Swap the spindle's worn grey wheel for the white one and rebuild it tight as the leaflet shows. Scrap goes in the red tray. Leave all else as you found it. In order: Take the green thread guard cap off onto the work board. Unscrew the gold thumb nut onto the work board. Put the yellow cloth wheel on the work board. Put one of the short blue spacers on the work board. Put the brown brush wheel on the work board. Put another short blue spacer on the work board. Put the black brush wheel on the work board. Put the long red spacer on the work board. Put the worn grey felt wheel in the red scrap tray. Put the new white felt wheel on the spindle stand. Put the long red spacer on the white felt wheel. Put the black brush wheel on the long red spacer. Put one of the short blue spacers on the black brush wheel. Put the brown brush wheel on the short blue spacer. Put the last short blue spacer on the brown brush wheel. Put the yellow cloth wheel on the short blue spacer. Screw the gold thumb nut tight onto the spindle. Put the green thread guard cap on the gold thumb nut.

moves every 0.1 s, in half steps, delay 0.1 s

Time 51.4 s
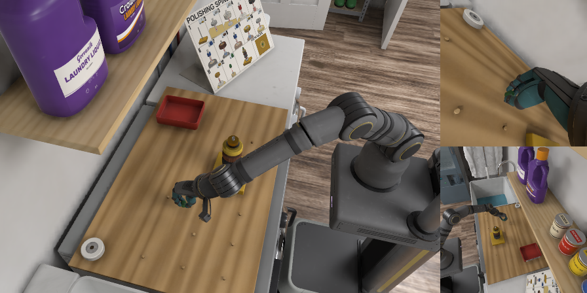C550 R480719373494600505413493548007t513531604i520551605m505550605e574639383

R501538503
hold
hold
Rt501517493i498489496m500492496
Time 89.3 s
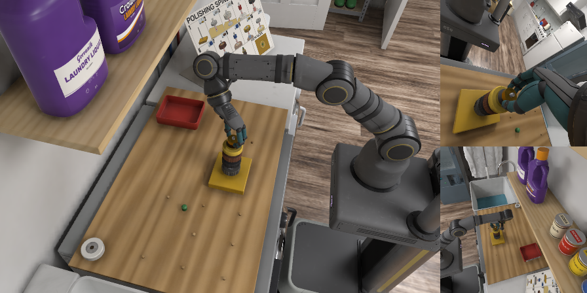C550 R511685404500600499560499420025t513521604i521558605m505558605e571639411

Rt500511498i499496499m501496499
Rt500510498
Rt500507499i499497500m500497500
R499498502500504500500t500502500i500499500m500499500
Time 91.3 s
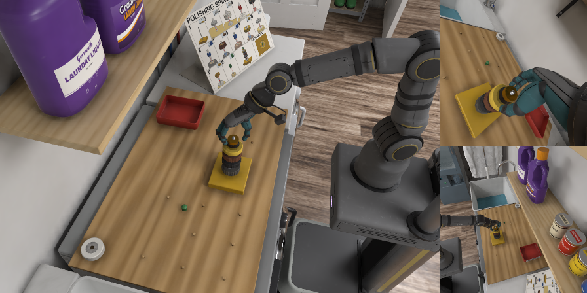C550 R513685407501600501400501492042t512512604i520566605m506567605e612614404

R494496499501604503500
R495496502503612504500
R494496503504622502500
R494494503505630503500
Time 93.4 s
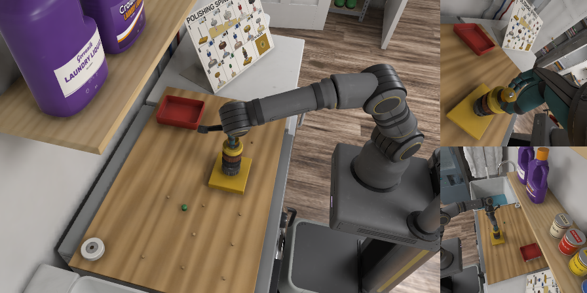C550 R514685405501600501520499598031t512517605i520561605m505561605e587625390

R501498503500428500500i500499500m500499500
R501498503500398500500t500509498i499497499m500497498
R502498501500374500500t501515496i499494498m500494497
R502498501500364500500t500516495m500493497
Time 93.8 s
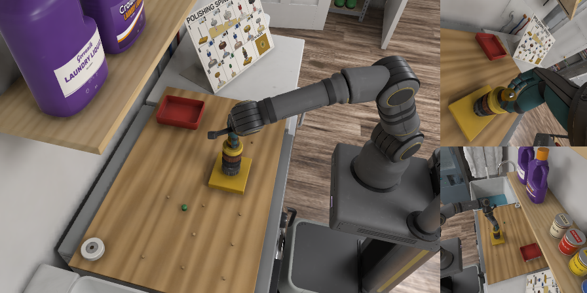C550 R514685405501600502487499599027t513519605i520558605m505558605e594620392

R502498501500360500500t500517496i499492499m500492498
R502498501499362502500t500516496i499492498
R502498501499372502500i499491498
R501498503499386502500
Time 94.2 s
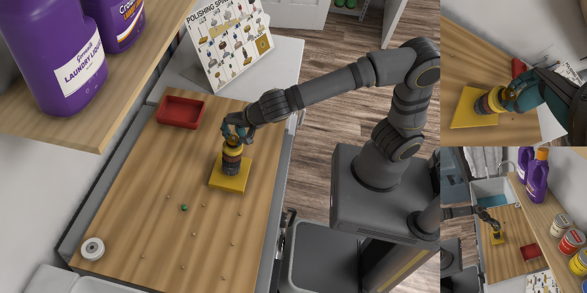C550 R514685406501600501424500564025t514521604i520559605m506558605e608614400

R501498503499396502500
R501498503499402502500
R499498502499404502500
R499500502499400502500t500513497i499490498m499490497
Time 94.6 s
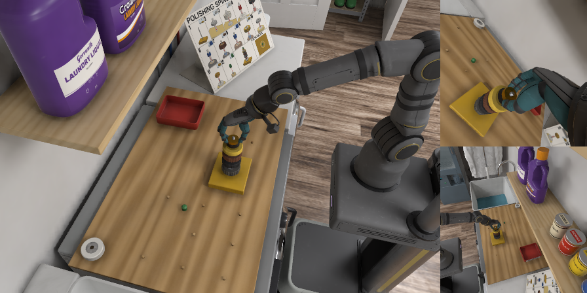C550 R513685407500600501400500510025t513522604i520559605m506559605e613613403

R499498502499386502500
R500498500496372503500
R498498499496362503500
R498498499495358502500
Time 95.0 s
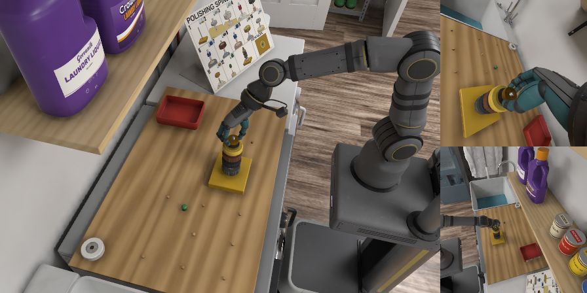C550 R512685407500600502412501453025t513522604i520559605m505559605e607615405

R500500500495358502500
R502500501496358500500t500514496i499493498m500493497
R502500501496360500500t500512497i499494499m501494498
R502500501498360499500t500511497i499495499m501495498
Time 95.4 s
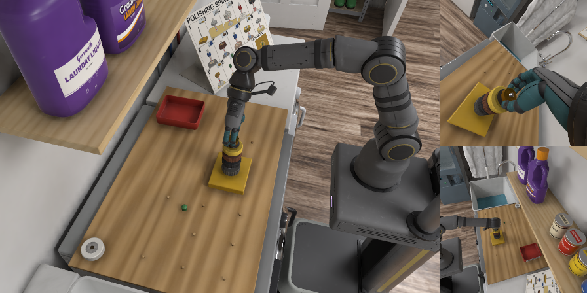C550 R511685406499600500460500408025t512520605i520558605m505557605e591622409

R501500503498360499500
R501500503498372499500
R501500503499412497500t501515496i500494498m499494498
R501500503499452497500t501517496i499493498m499493498
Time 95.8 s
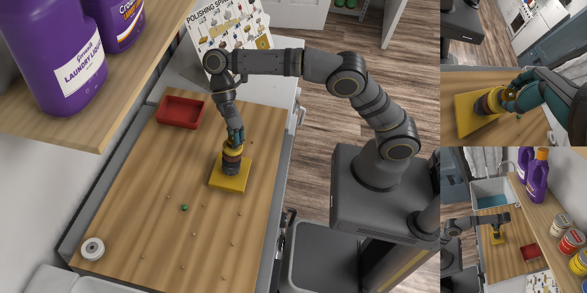C550 R511685404499600499543499410026t512519604i520558605m506557605e575635411

Rt501515496
R502500501500494500500t500511498i499495499m500495499
hold
hold
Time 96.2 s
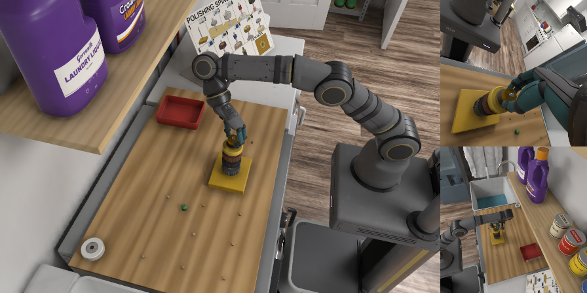C550 R511685404500600498561498421025t512520604i520558605m505557605e571640411

hold
R501498503500504500500t500508498i500497499m500497499
R501498503500510500500t500502500i500499500m500499500
R501498503500536500500t500499500i500501500m500501500e521474495
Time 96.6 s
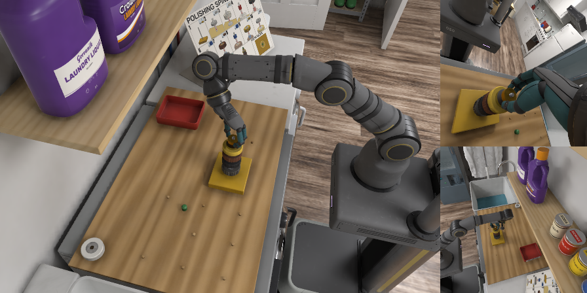C550 R511685404500600498560499420026t512519605i520558605m505558605e571639411

R501498503500564500500t500498500i500502500m500501500
R500498500500596500500t500498500i500502500m500502500
R502498501500620500500t500498500i500503500m500502500
R501498503500634500500t501494500i500507500m500507500
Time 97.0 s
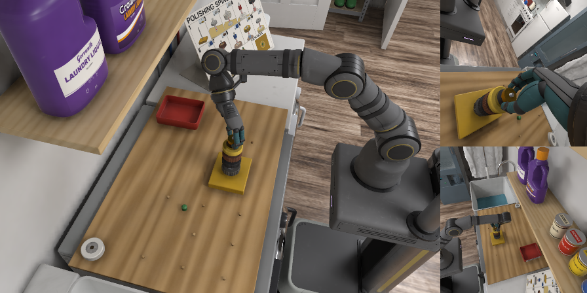C550 R511685405500600499529499404030t512517605i520560605m505560606e576634411

R503498504499640502500m500507500
R501498503499642502500
R501498503499642502500
R501498503500642500500
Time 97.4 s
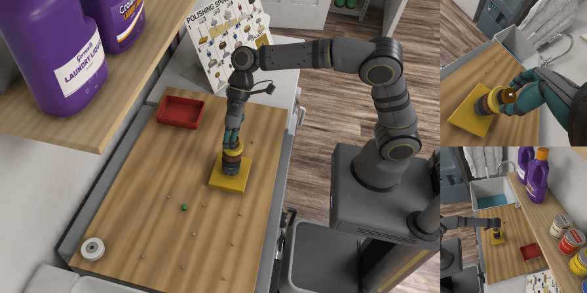C550 R511685406499600500455499411042t512512605i520566605m505567606e592621408

R503498504500640500500
R503498504499628502500
R500498500501614503500
R498498499501604503500
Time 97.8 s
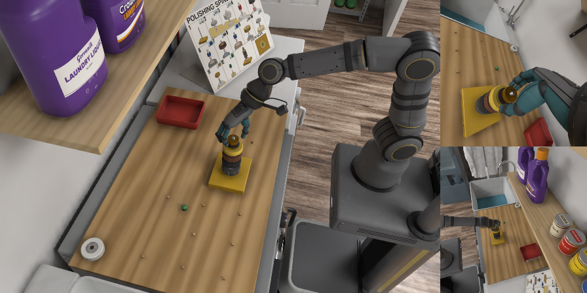C550 R513685407500600500406501466043t513511605i520567605m505567606e608615405

R496496498501600503500
R496496500503598504500
R494496499503602504500
R494496499503614504500
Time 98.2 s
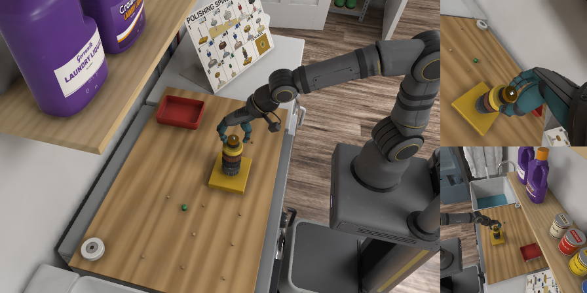C550 R514685407501600500402501520043t513511605i520567605m505567606e613613403

R493496501503628504500
R494494503505638503500
R495496504505642503500
R497496505506644501500
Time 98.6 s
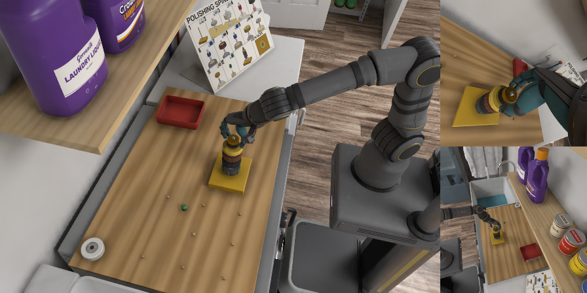C550 R514685406501600500436501577043t513511605i520567605m505567606e608615400

R498498504504644500500e392554443
R499500502504644497500
R500500500502642496500
R500500500502642496500
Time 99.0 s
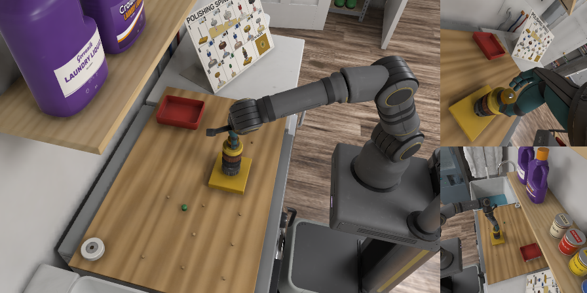C550 R514684405500600500509500600043t513511605i520567605m505567606e592622392

R500500500501628498500
R501502498501590498500
hold
hold
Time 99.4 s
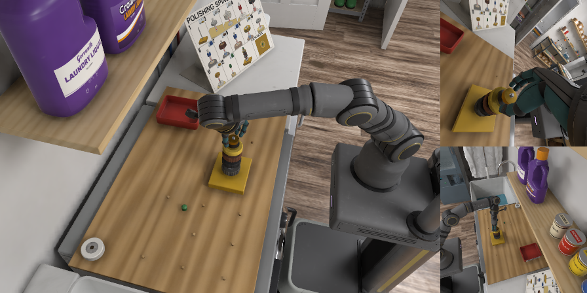C550 R513685404501600500567499574043t513511605i520567605m505567606e576635389

hold
hold
hold
R501498503500498500500t500506500i500496500m500495500
R501498503500496500500t500507500i500491500m500494500
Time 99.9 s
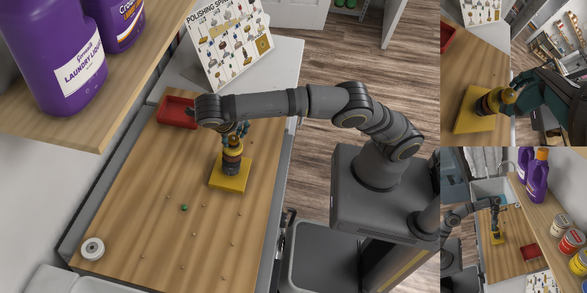C550 R513685404501600500570499571043t513511605i520567605m505567606e574637389

R502498501500492500500i500495500
R502500501500486500500t500505500i500495500m500494500
R500500500500476500500t500504500i500497500
R499498502500460500500t500503499i500498500m500498499
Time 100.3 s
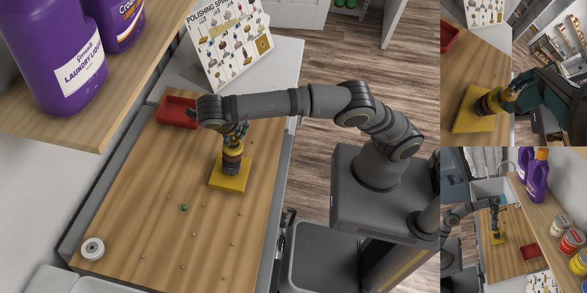C550 R513685404501600501567499575029t513518605i520560605m505560606e575636389

R501498503500426500500t500508498i499496499m500497498
R501498503500394500500t501514496i499493498m500494497
R501498503500370500500t501515496i499493498m500493497
R501498503500360500500t501516496i499493498m500492498
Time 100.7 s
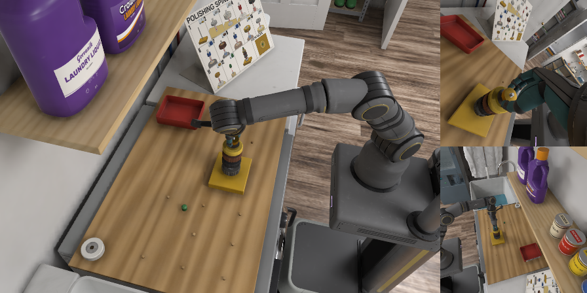C550 R514685404501600501532499595025t513520604i520558605m505558605e582629389

R501498503500356500500t500515496m500493498
R501498503500354500500
R502498501500354500500
R502498501500356500500
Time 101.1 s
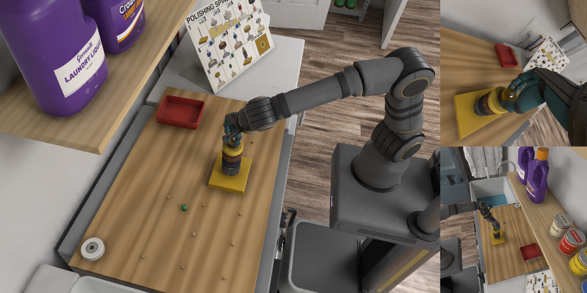C550 R514685406501600501455499589025t513520604i519557605m505558605e599618395

R502498501499366502500
R502500501499380502500
R501500503499390502500
R501500503501398503500
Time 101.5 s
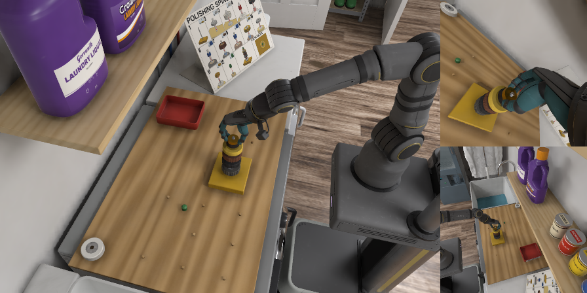C550 R513685406501600501407500537025t513522604i520559605m504559605e611614402

R500500504499402502500
R500500504499400502500
R498498504497390501500t499512497i499491499m501491498
R498498504496378503500
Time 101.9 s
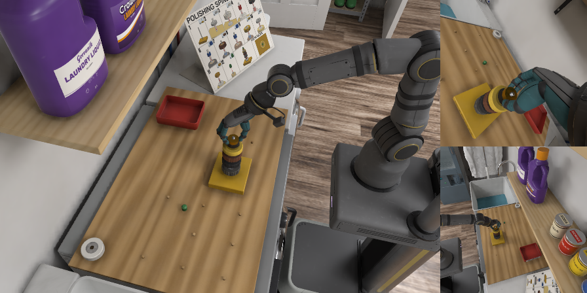C550 R513685407500600502401501483025t513522604i520559605m504559605e612614404

R497498501495366502500
R497498501495360502500
R497500501495356502500
R499500502496354500500t502513497i499492498
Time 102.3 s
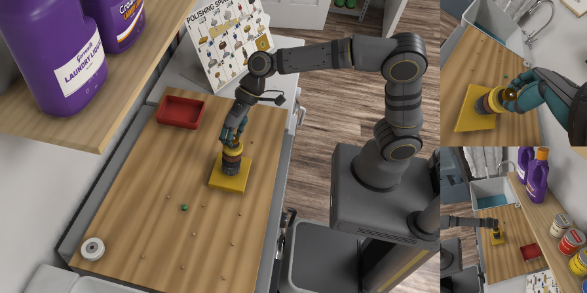C550 R512685406499600502436501423025t511521604i520558605m505559605e601616406

R499500502496352500500
R500500504496360498500
R500500504496398498500t502515496
R501500503496442498500
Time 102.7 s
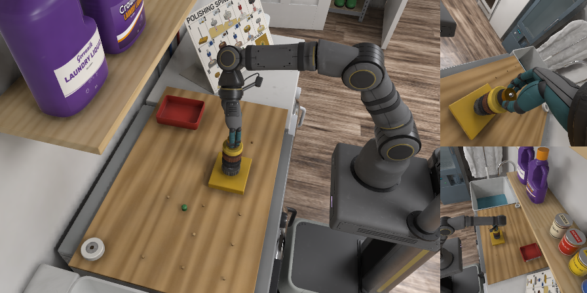C550 R511685405498600500509500400025t512520604i520557605m506558605e584626410

hold
hold
hold
hold
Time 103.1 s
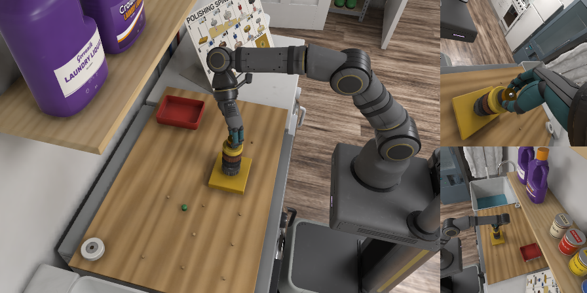C550 R511685405499600498525499403025t512520604i520557605m506558605e578631411

R501486503
R501474503
R500456500
R500448500
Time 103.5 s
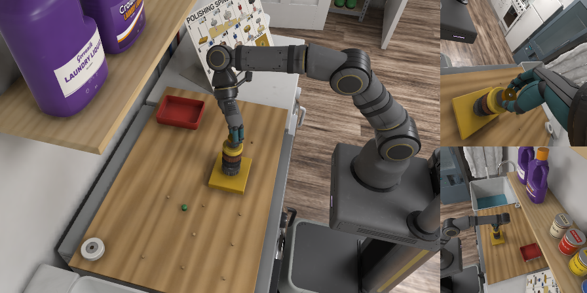C550 R511682405499600498525499403025t512520604i520557605m506558605e578631412

R500456500t503515496m499493497
hold
hold
hold
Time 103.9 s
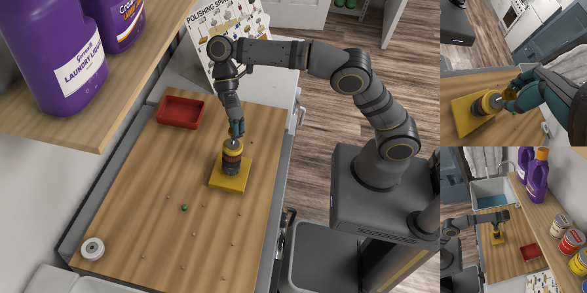C550 R511676405499600498525499403024t513520604i520557605m505558605e579631412

hold
hold
R496500482500506500500
R492500457500516500500
R484500418500532500500e519478462
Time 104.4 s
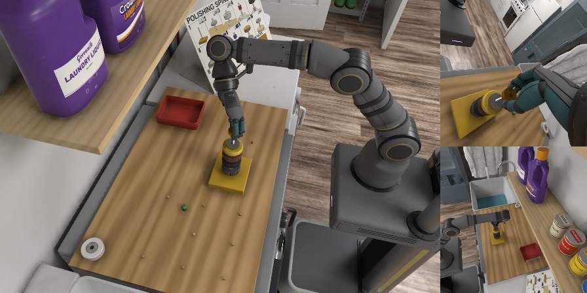C550 R511676404499600498525499403024t514520604i520557605m504558605e579631412

R477504384500548500500
R471516358500562500500
R470532348500570500500
R469556350500574500500
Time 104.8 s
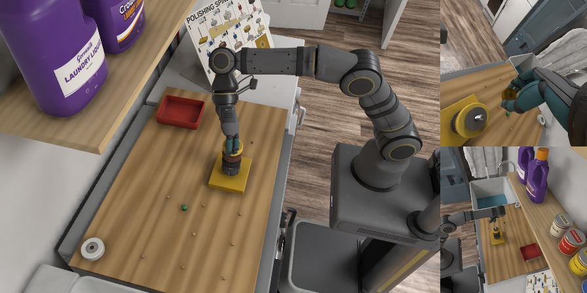C550 R507677389499600499503499400024t514520604i520557605m504558605e582627405

R468578359499572502500t500515496m501494498
R474604378499554502500
R482624401
R490642428
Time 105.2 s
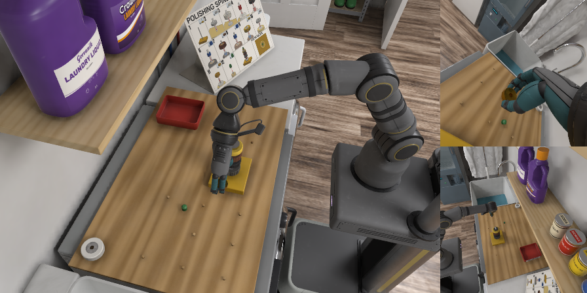C550 R503688367499600500467499406025t513520604i520557605m505558605e585625397

R493648450
R497642473
R499628486e457544490
R501600494e467536493
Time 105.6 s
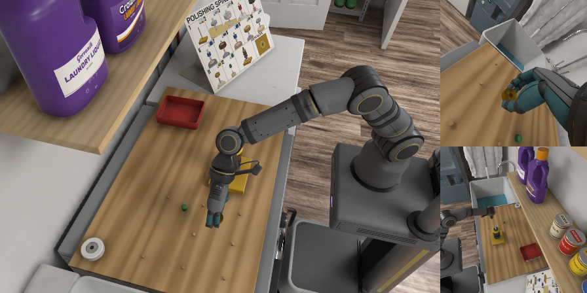C550 R501708357499600500461499408025t513521604i520557605m505558605e579630394

R501570498e478526495
R502538501
hold
hold
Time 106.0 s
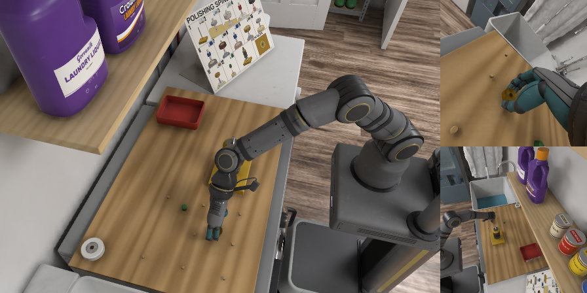C550 R501724356499600500461499408025t513521604i520557605m505558605e574635393

hold
hold
R502500501500502500500t501508498i499496499m500497499
R502500501500504500500t500499500i500499500m500499500
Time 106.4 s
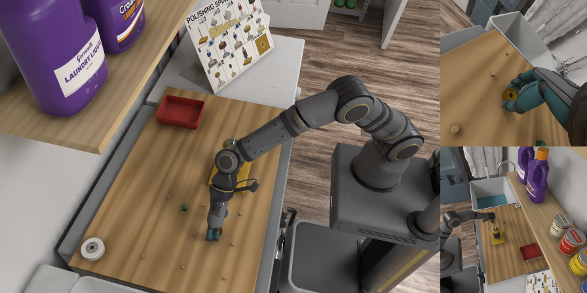C550 R501725356499600500461499408025t513521604i520557605m505558605e574636393

R502498501i500501500m500501500
R499492502500504500500t500499500i500502500m500502500
R499476502t500499500i500503500m500503500
R499452502t500498500i500503500m500503500
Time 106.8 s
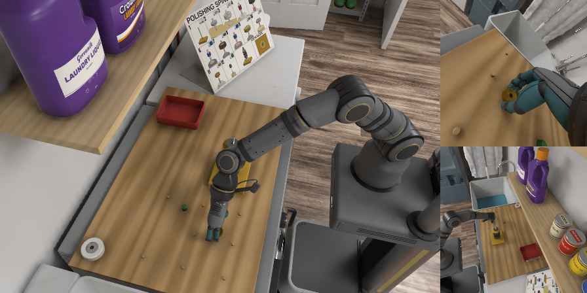C550 R501724356499600500459499409028t512518604i520559605m505560605e575635393

R502416505t500491500i500509500m500508500
R503384511t500487500i500513500m500513500
R507356524t500483500i500517500m500516500
R512344541500502500500t500486500i500514500m500513500
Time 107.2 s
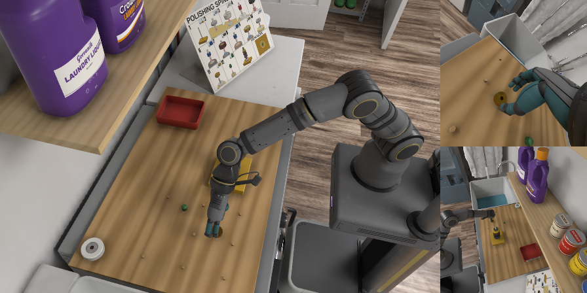C550 R501714356499600500459499409043t512512604i520567606m505568605e579631393

R515348563498512499500
R519360581498526499500
R519386597500556500500
R521412607501586498500
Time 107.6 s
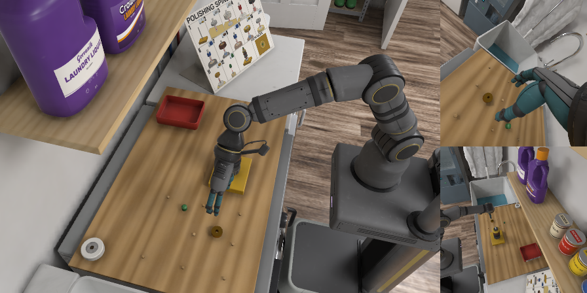C550 R503690364498600499454498411070t512498604i520581606m505580605e589623397

R524434623501608498500
R527450634500616500500
R528466644499614502500
R529480642499606502500
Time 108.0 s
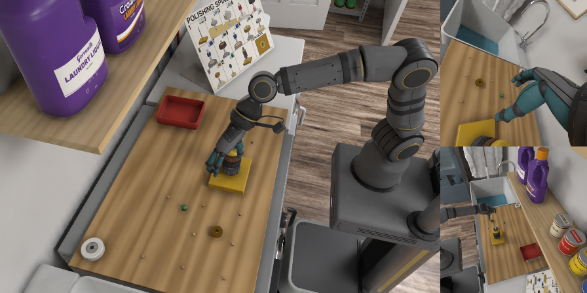C550 R507678383499600501416500445071t512497604i520581606m505580605e605615400

R525492621499588502500
R517496594500566500500
R509498558502540501500
hold
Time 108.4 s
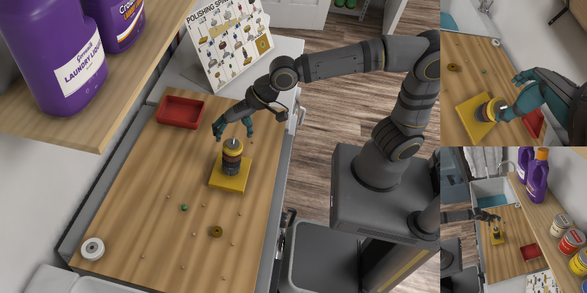C550 R512676403498600500400498494071t512497604i520581606m505580605e615613404

R502500513
hold
hold
R499500502
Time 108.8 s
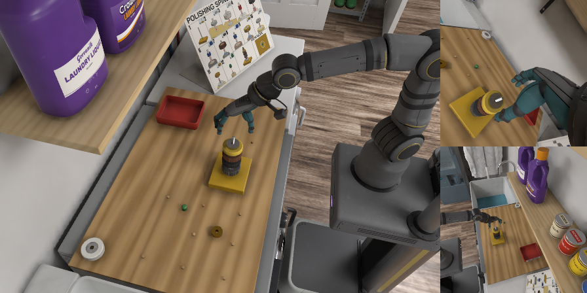C550 R513675406498600501400498502071t512497604i520581606m505580605e616613404

R499504502
R499518502
R496538503
R496562503
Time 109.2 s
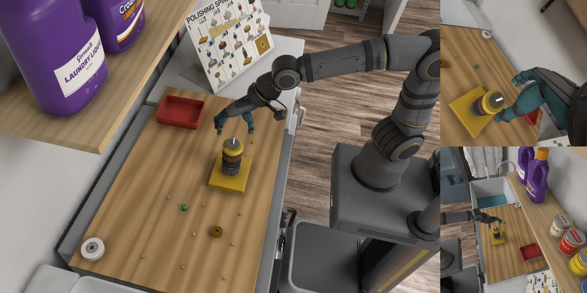C550 R513677407498600501400498502071t512497604i520581606m505580605e616613404

R499580502
R499578502
R502564501
R502540501
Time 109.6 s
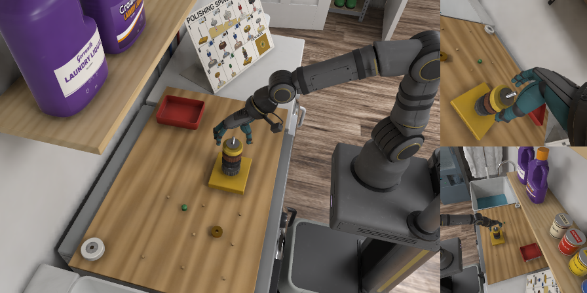C550 R513688406498600501400498502071t512497604i520581606m505580605e612613403

R502522501
R499508502
hold
hold
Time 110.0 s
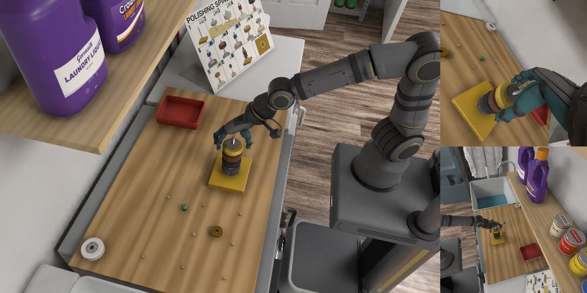C550 R513692406498600501400498502071t512497604i520581606m505580605e611614403

hold
Rt501506500i500495500m500495500
Rt501511500i500490500m500489500
Rt500512500i500489500m500489500
Rt500502500i499500500m500499500
Rt500505500i499499500m500498499
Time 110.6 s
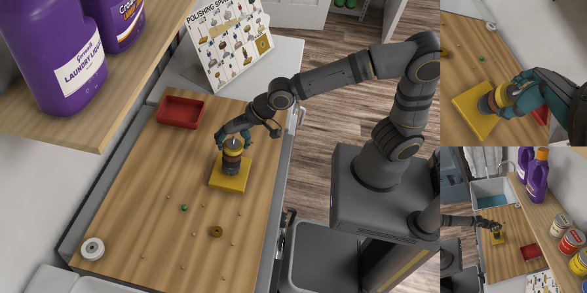C550 R513692407498600501400498502054t513506605i520573606m505573605e611614403

Rt501511500i499496500m500495499
Rt501515499i500493500m500493499
Rm500493499
R499492502t500515498i500491500m500490499
R499480502t500515498i499491499
R500456500
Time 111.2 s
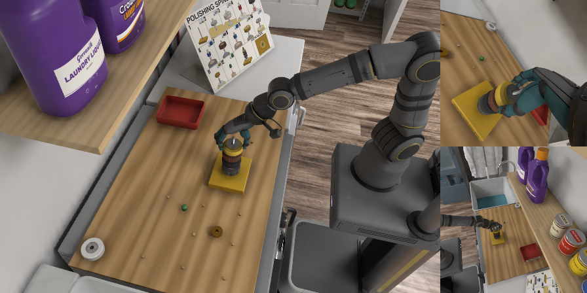C550 R513692407498600501400498502050t513509605i520572606m505572605e611614403

R500432500t501516498
R500420500
R500424500
R500444500
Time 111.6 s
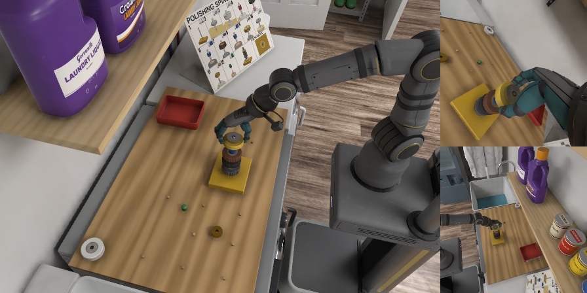C550 R513683406498600501400498502050t513509605i520571605m505572605e614613404

R500466500
hold
hold
hold
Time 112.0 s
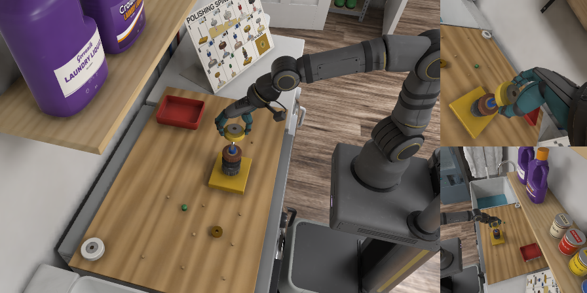C550 R513676406498600501400498502050t513509605i520571605m505572605e616613404

hold
R495486502
R487472499498502499500
R466470495498512499500
R445478488500526500500
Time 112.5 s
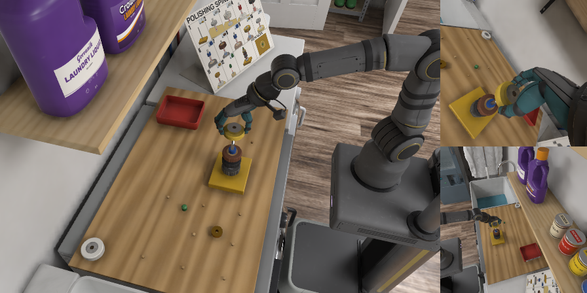C550 R512675406498600501400498502050t513509605i520571605m505571605e615613404

R415494480500542500500
R394512473500554500500e395532446
R380540468500566500500
R380566465502570501500
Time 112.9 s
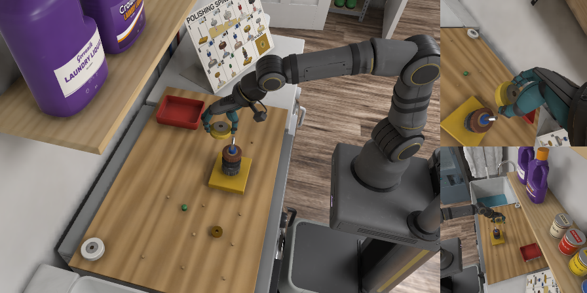C550 R502673403500600501402500521050t513509605i520571605m505571605e605615400

R392596468504556502500
R410616473503536504500
R434632484
R453640490
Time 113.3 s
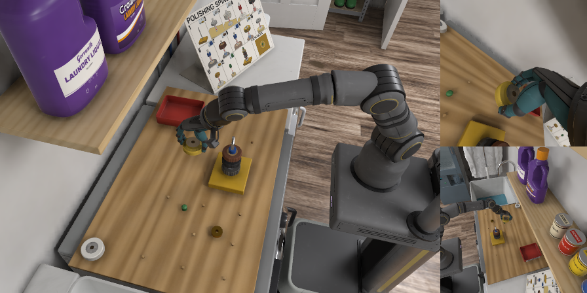C550 R484685398501600502414500550050t513509605i520571605m505571605e585627389

R471644495499502502500
R483642498
R493630501
R500612504
